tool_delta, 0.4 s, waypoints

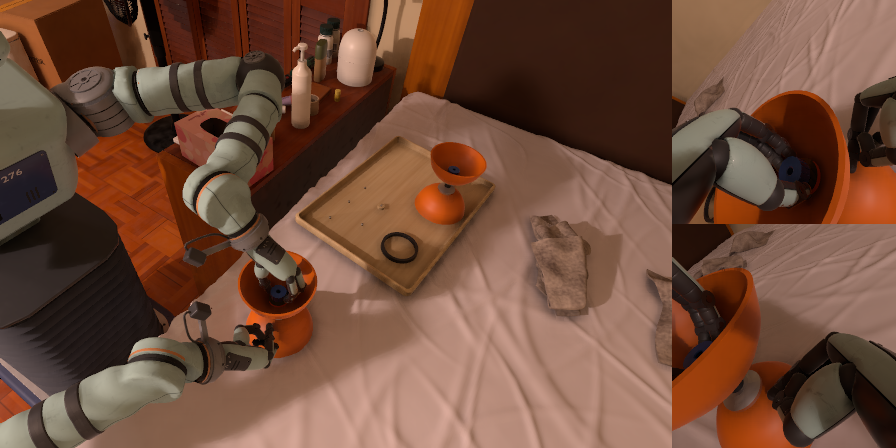R -62 635 327, 21 45 87, 87 32 -38, 0, tips 18 37 67, 14 41 105, 5 37 62. L -44 575 362, 1 100 0, -94 1 33, 21, tips 12 -21 105, 18 -56 105, 3 -54 105. Base. Camera 687, 7 74 67, 100 -9 0

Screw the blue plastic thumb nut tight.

R494503506500499501500t500500501i496520503 L500498501500500500484t502483495i500510498m500505498 B500500500
